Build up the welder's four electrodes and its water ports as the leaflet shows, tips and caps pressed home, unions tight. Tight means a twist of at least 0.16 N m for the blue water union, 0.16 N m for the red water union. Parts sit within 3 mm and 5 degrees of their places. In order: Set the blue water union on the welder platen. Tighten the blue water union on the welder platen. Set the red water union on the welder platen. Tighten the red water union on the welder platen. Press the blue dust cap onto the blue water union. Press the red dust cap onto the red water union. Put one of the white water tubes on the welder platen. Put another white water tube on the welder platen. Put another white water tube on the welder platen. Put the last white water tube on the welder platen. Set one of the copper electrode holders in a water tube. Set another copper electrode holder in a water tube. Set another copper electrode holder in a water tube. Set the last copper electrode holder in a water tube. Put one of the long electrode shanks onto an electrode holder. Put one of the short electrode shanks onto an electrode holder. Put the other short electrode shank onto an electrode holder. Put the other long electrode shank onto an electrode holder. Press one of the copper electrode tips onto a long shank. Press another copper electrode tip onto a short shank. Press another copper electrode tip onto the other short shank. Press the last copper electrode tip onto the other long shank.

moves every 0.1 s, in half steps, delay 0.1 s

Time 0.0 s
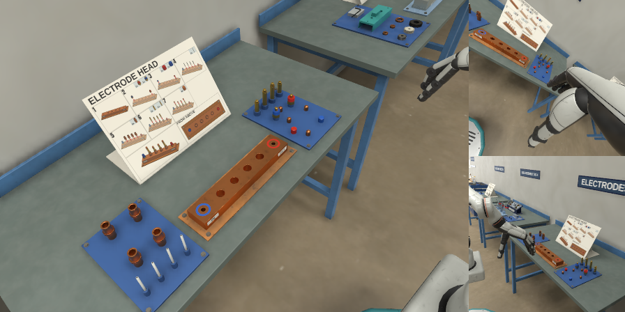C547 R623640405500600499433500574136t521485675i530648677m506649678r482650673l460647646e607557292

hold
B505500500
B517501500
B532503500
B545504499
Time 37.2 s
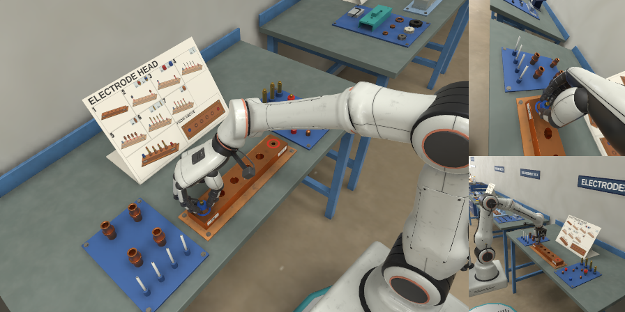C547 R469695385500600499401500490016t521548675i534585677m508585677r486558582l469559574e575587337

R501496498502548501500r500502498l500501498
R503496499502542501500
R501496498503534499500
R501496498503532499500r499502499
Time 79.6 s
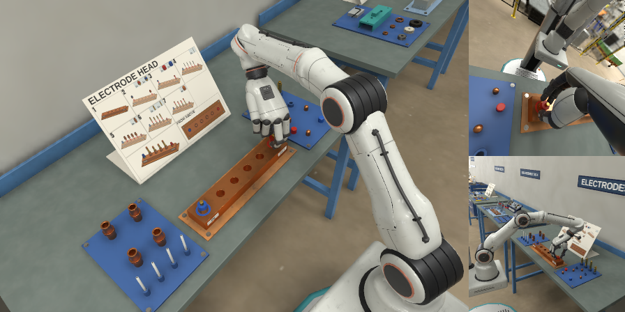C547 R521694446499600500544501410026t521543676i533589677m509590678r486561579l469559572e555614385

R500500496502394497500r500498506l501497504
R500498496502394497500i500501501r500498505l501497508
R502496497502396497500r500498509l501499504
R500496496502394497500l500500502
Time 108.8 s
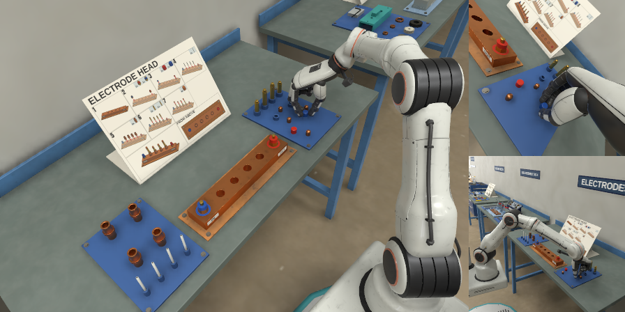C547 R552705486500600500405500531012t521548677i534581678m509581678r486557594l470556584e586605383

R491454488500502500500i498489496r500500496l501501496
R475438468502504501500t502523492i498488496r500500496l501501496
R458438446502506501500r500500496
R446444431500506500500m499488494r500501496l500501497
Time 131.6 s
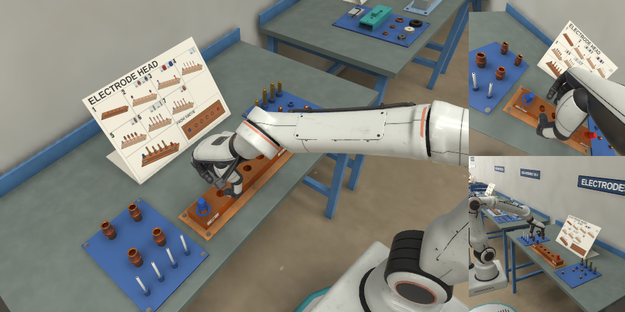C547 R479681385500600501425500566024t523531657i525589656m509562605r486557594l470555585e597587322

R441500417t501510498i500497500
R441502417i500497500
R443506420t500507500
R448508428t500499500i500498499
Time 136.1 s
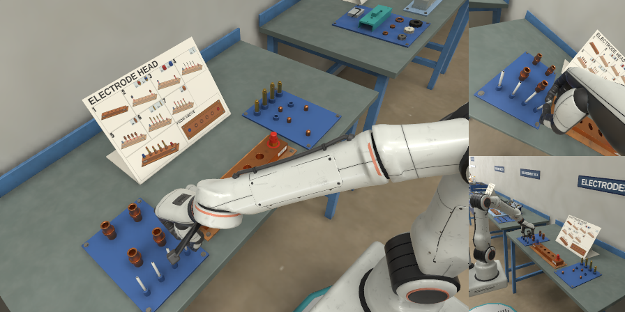C547 R460692358500600500425499566000t524554654i526578656m509561601r486557590l470556581e583586329

R519462526i500498499m500500496r500501496l500501497
R537470554m500501497
R552480575
R557484582502500501500r500502498
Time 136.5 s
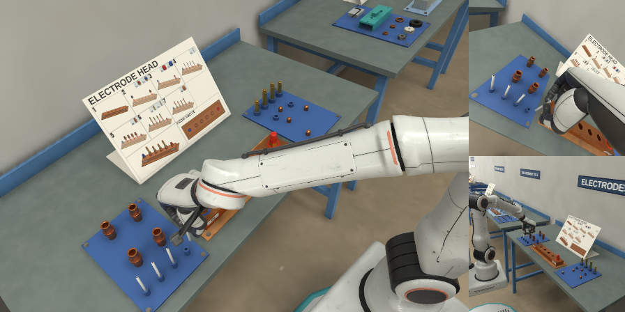C547 R464684364500600500425500566000t524554654i526578656m509562596r486558585l470557577e589586328

R561488585
R559492583502500501500
R560494586503500502500
R559496583
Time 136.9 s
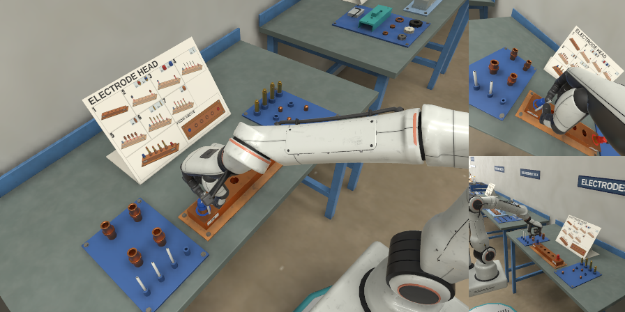C547 R476682382499600500424499565000t524554654i526578656m509562595r486559584l470557576e596587324

R562498586504502500500
R559496584
R559498583504500500500
R560500586
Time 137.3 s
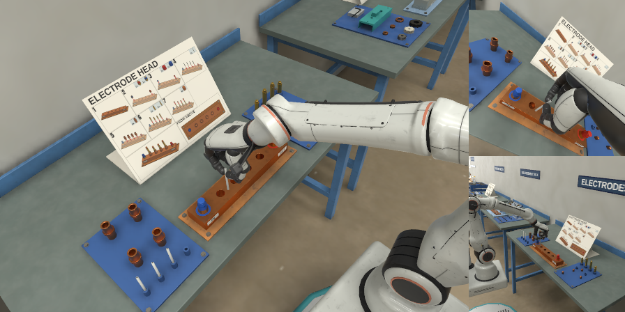C547 R488681400497600501425497566000t524554654i526578656m509562595r486559584l470557576e596587320

R561502587504500500500
R559502583
R558504581503502499500
R555506579
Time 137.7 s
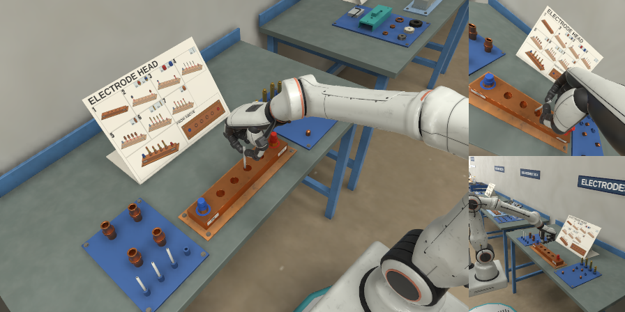C547 R501682419496600503424495565000t524554654i526578656m509562595r486559584l470557576e591587321

R547512564
R528522538503500499500
R513520517
hold
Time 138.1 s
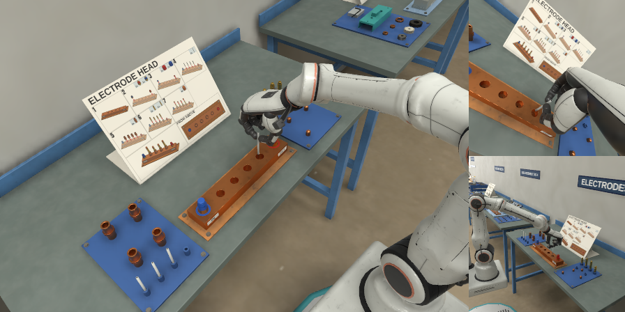C547 R510684432495600503424494565000t524554654i526578656m509562595r486559584l470557576e587586327

hold
hold
hold
hold
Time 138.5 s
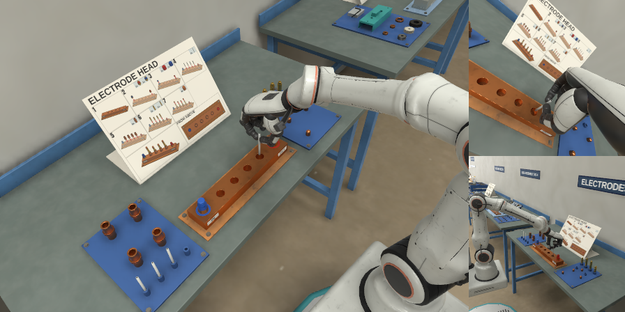C547 R510686433496600504425494565000t524554654i526578656m509562595r486559584l470557576e586586327

R499498497
hold
hold
hold
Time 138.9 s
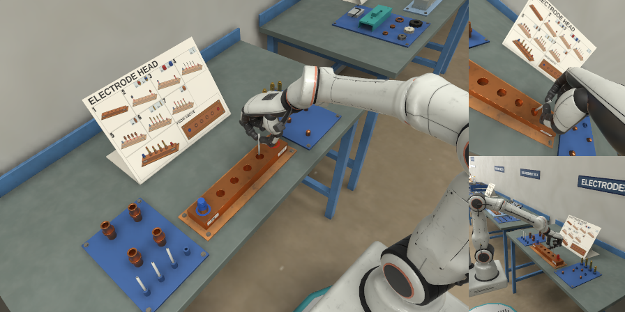C547 R510685433496600504425494565000t524554654i526578656m509562595r486559584l470557576e586586327

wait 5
R502512497
R505526496
R503530495
R503526495
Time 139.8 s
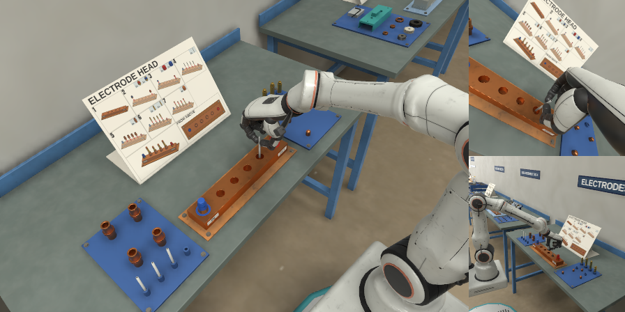C547 R510689432496600504425494565000t524554654i526578656m509562595r486559584l470557576e586586327

R501518498
R501512503
R501508503
R501506503
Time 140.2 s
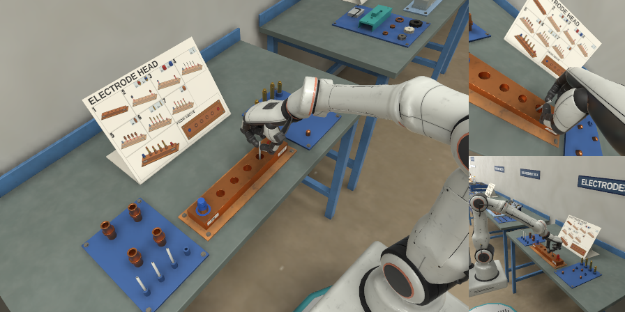C547 R510693432496600504424494565000t524554654i526578656m509562595r486559584l470557576e585586329

R501508503
R502508501
R501508498
R501508498
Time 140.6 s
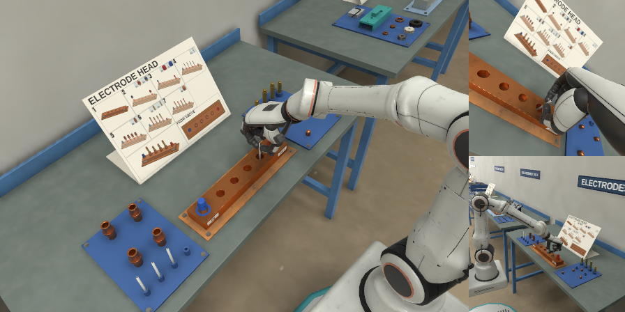C547 R510695432496600504425494565000t524554654i526578656m509562595r486559584l470557576e585586330

R501506498
hold
hold
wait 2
R501500498500502500500i500499500
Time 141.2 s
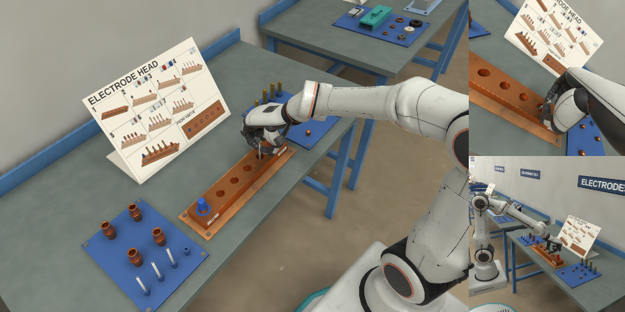C547 R510696432496600504424494565000t524555654i526578656m509562595r486559584l470557576e584586331

Rt500499500i500499500
R500500500500502500500i500501500
R500500500500504500500t500498500i500502500
R502500501500504500500t500498500i500503500
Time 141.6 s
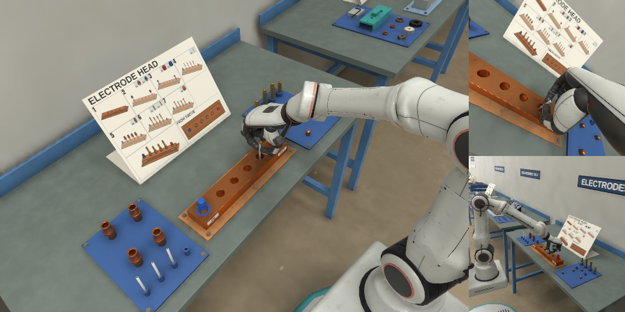C547 R510696432496600504426494567000t524553654i526579656m509562595r486559584l470557576e585586330

R502496501t500497500i499503500
R501476498500502500500t500496500i499505500m500500503r500499503l500499502
R499454497t500496500m500501505r500498507
R491442485m500502505l500499502
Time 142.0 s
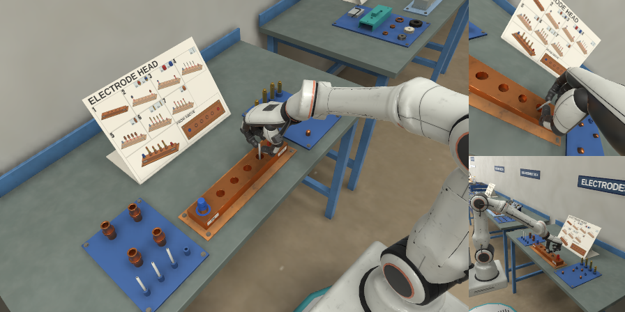C547 R510693432496600504427494568002t524550654i525584656m509562596r486559585l469557577e585586329

R480448468m500501505r500499506l500500502
R460462443l500500502
R445476421498498499500r500500503l501500502
R437486412m500500502l501500502
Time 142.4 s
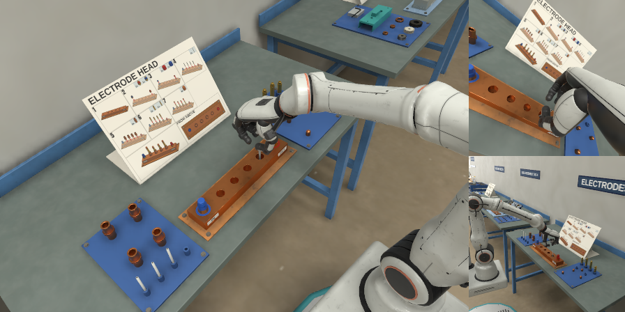C547 R504683423496600504427494568006t524548654i525586656m509563602r486557592l469556580e589587322

R437490412l501500502
R435492411496498500500m500499502l500500503
R436494409m500499502
R435496411496498500500
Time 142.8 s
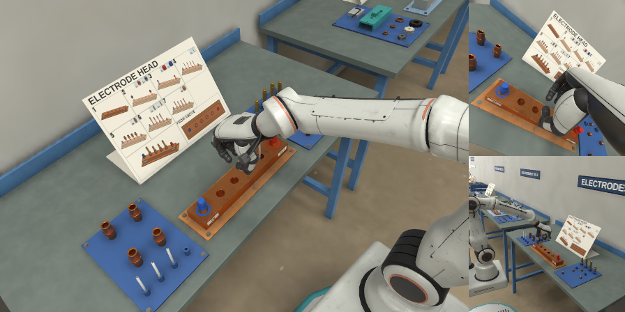C547 R490681404497600504426496568005t524548654i525586656m509563604r486557594l470556583e595587320

R437496412496498500500l501499501
R435498411496498500500
R437498412496498500500
R438500410496496500500
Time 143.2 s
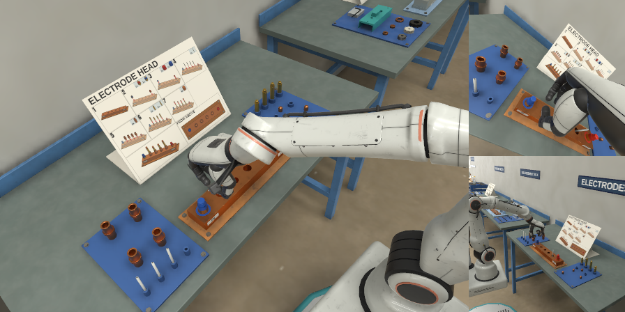C547 R477680384499600503426497567005t524548654i525586656m509562605r486557594l470555584e596587323

R438502410496496500500
R437504412496498500500
R439504413
R440506414496498500500
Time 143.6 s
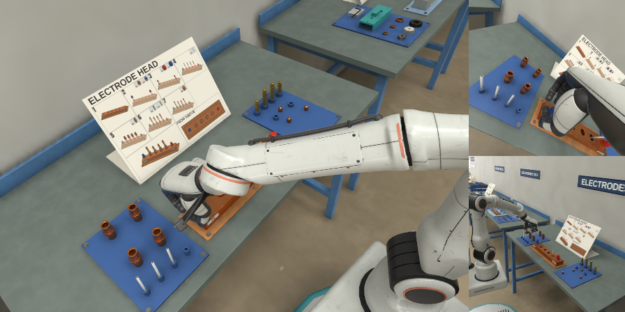C547 R463681365500600502425498566005t524548654i525586656m509562605r486557594l470555584e590586327

R447508422
R463516446
R478520470
R495514490
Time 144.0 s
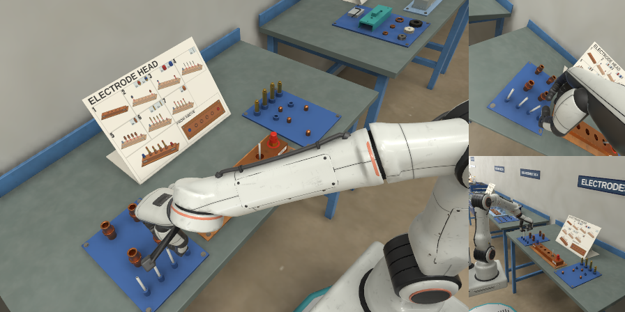C547 R452683350500600501425499566005t524548654i525586656m509562605r486557594l470555584e580586329

R501504498
hold
hold
hold
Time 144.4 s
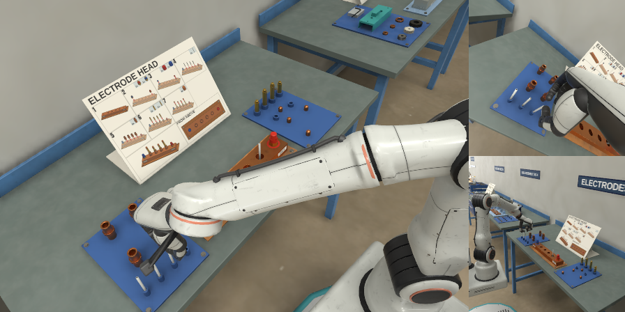C547 R452685349500600500425500566005t524548654i525586656m509562605r486557594l470555584e578587328

hold
R503498502
hold
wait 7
R503514502
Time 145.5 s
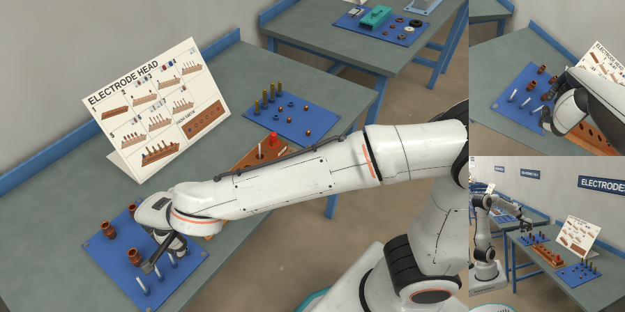C547 R452685349500600500424500566005t524548654i525586656m509562605r486557594l470555584e579587329

R503530502
R504538500
R504536500
R503528502
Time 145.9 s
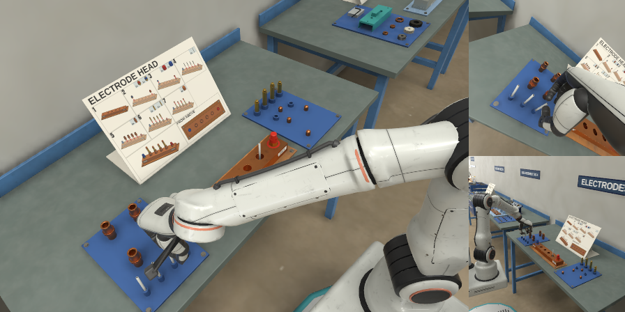C547 R452691349500600500424500566005t524548654i525586656m509562605r486557594l470555584e577587329

R502516501500500500500
R502508501
hold
hold
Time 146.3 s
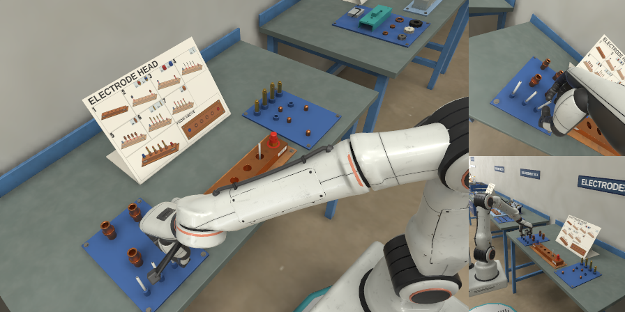C547 R452695350500600500424500566005t524548654i525586656m509562605r486557594l470555584e575587329

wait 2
R503498499t501505500i501495500
hold
R503498499t500504500
Rt500503500i500495500
hold
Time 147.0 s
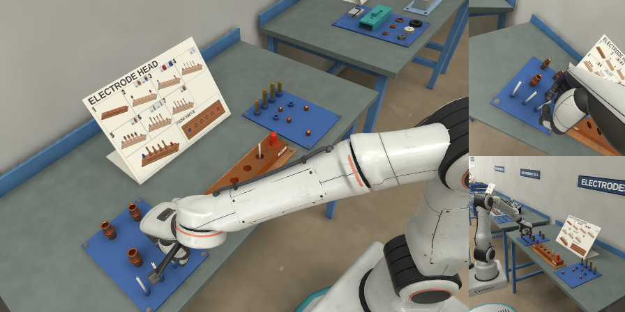C547 R452695349500600500424500566000t525552654i526581656m509562605r486557594l470555584e575587329

Rt500503500i500495500
Rt500499500i500499500
Rt500501499i500498499m500500498r499500498l500501499
R502488501i500498498m500500495r499500496l500500496
R502472501t501504498i501497498
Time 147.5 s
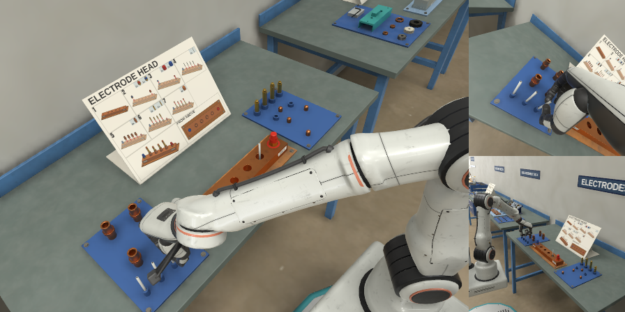C547 R452695349500600500424500566000t524553655i526578657m509562604r486557593l470555584e575587329

R503456502m500500495r500500496l501501496
R505448503t500503499m500500496r500500496l501501496
R514444518m500500496r500501496
R530444542500500500500m500500496r500501497l500501497
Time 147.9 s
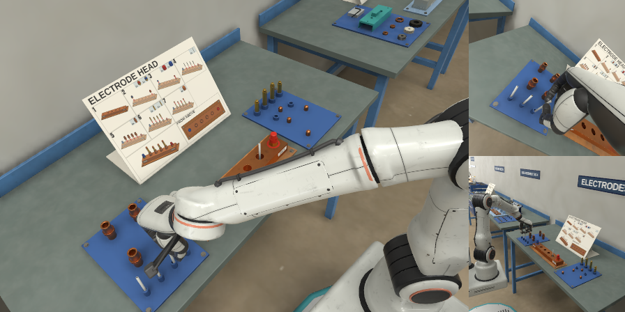C547 R453687350500600500425500566000t525554654i527577656m509562598r486557588l470557579e578587329

R546452566r500502498
R555462579502500501500
R557474582
R559480583502500501500
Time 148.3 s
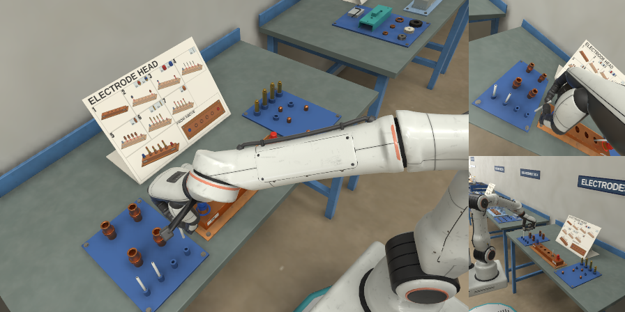C547 R461677362499600501424499565000t524554654i527577656m510562594r486558585l469558576e589586328

R561486587
R561490587503502502500
R561494587
R560498586504500500500t501502499r500501499
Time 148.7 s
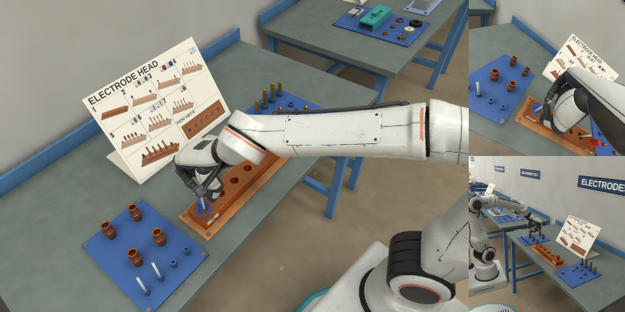C547 R473674381498600501424498565000t524554654i527577656m510562594r486559585l469558576e597587324

R560502589504500500500
R559506586
R560508586504502500500
R560514586
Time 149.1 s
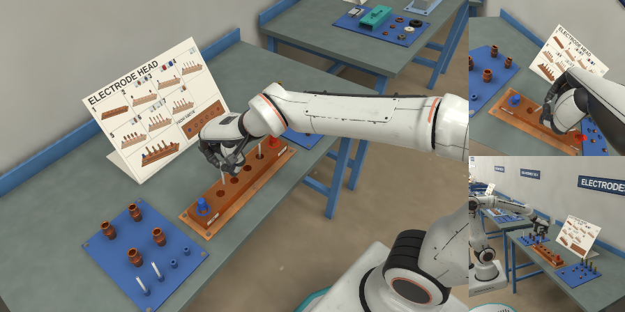C547 R486674400496600502424496565000t525554654i527577656m510562594r486559584l470558576e597587320

R557524582
R552536575503500499500
R540540557
R523542531
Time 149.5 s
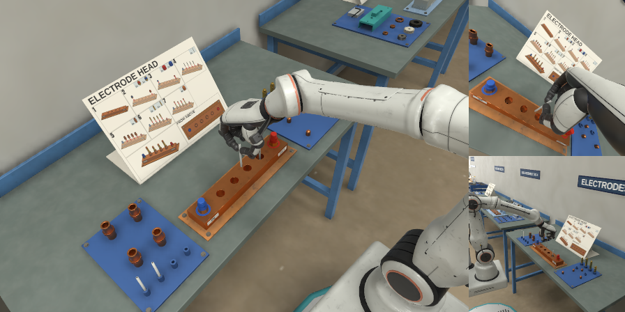C547 R497679417496600503424495565000t525554654i527577656m510562594r486559584l470558576e591587321

R508532510
R503516499
hold
R501498498502500501500
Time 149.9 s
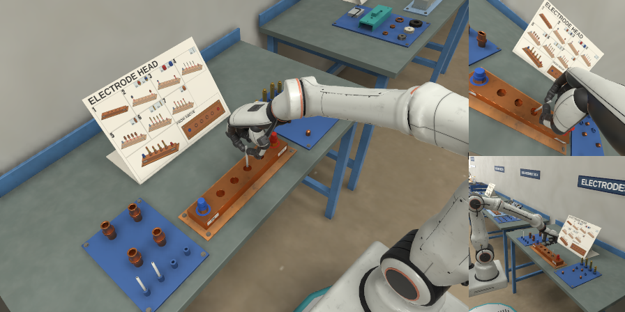C547 R500685421496600503424495565000t525554654i527577656m510562594r486559584l470558576e589586324

hold
hold
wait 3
R498500499
hold
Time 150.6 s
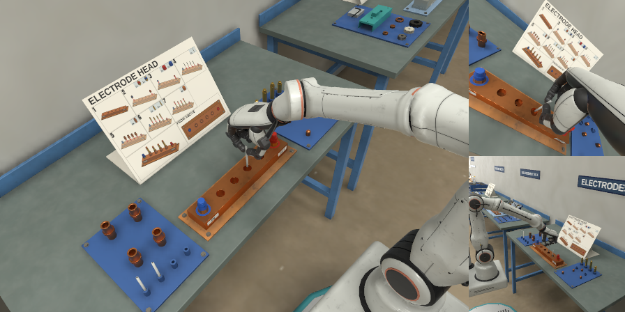C547 R500685421495600504424494565000t525554654i527577656m510562594r486559584l470558576e589586323

hold
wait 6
R503512499
R504526498
R504530498
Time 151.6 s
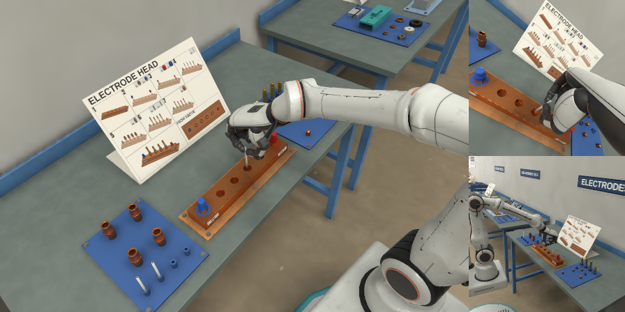C547 R500686421495600504424494565000t525554654i527577656m510562594r486559584l470558576e589586324

R503524499
R503516499
R500510500
R501506503
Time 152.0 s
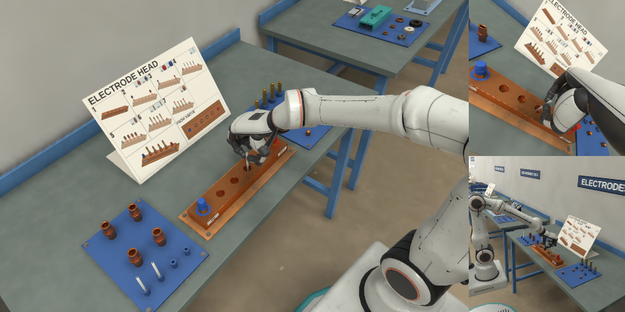C547 R501692421495600504424494565000t525554654i527577656m510562594r486559584l470558576e588586325

R500506504
R500508504
R500508500
R501508498
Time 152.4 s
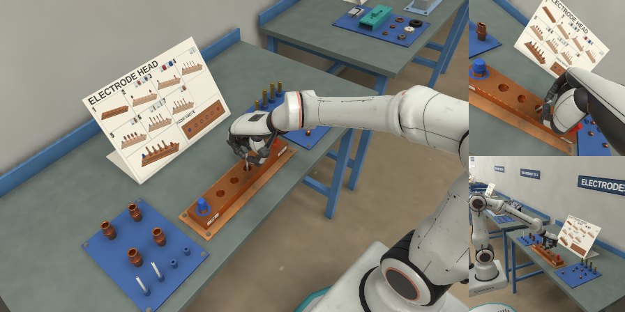C547 R500694422495600504424494565000t525554654i527577656m510562594r486559584l470558576e587586327

R501508498
hold
hold
hold
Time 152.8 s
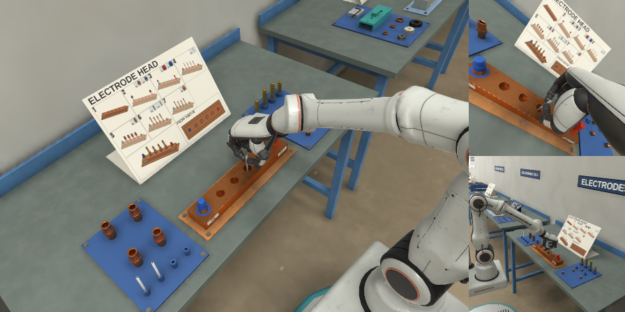C547 R500696421495600504424494565000t525554654i527577656m510562594r486559584l470558576e586586327

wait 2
R503500499500502500500t500501500i500499500
R501500498500504500500t500501500i500499500
Rt500499500i500501500
R500500500500502500500t500498500i500502500
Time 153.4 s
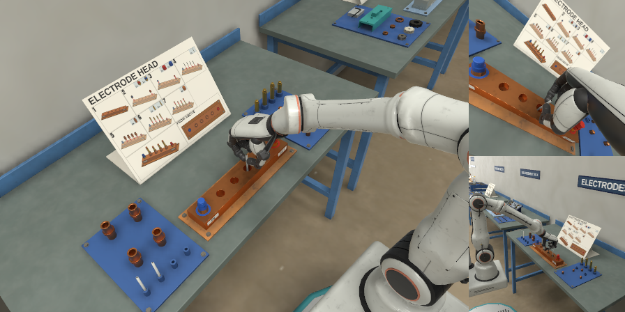C547 R500696421495600504426494566000t525554654i527578657m510562594r486559584l470558576e587586327

R502500501500504500500t500497500i500503500
R503496499t500497500i499503500
R503476499500502500500t500496500i499506500m500500504r500499503l500499502
R499456497m500499508r500498506l500498506
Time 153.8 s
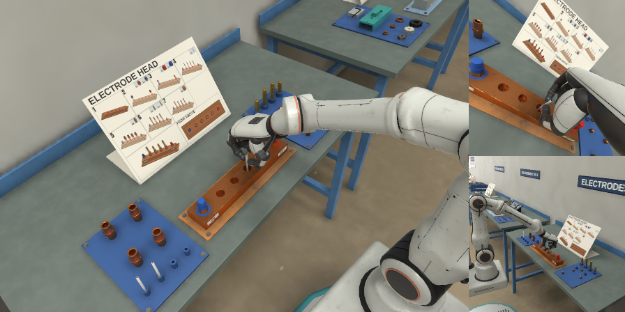C547 R500695421496600504427494568000t525551654i526581656m510562594r486559584l470558576e587586327

R491446488m500500503r500498507
R480448471t500499501m499500503r500499506l501499505
R462462444498498499500m499500503
R449476423m500500503r500500502l501500502
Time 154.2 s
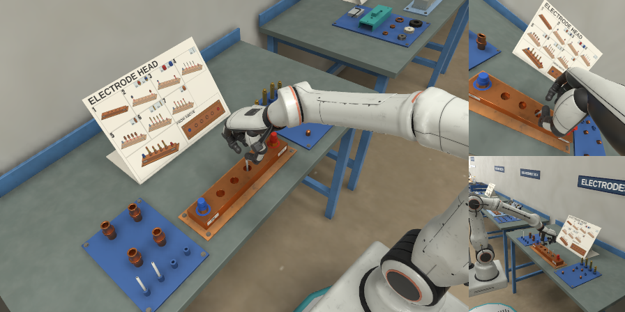C547 R497684417495600504427494568004t525548654i526585657m509562600r486557592l470555583e591587322

R441486414498498499500m500500503
R439490413m500500503r500500501l500500501
R440494414497498498500m500500503
R439494413
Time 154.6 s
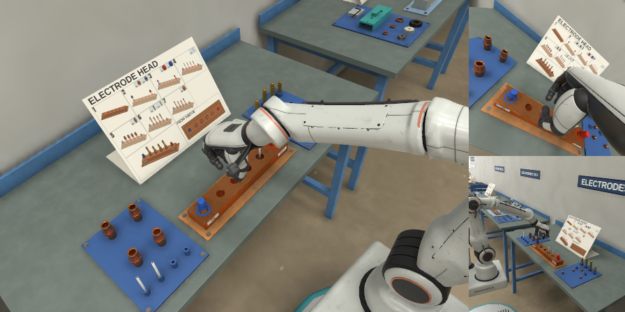C547 R485681398497600504427495568004t525548655i526586657m509561604r486557593l470555584e595587321

R438496414496498500500
R439498413
R440498411496498500500
R442498412496498500500
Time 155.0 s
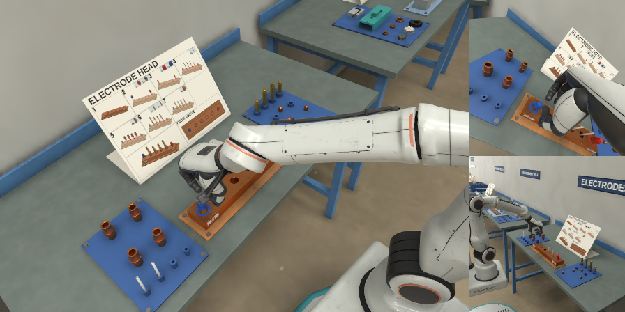C547 R471680380498600503426496567005t525548655i526586657m509561605r486557594l470555584e594587325

R440500414496498500500
R440502414496498500500
R440502414496498500500
R442504415496498500500
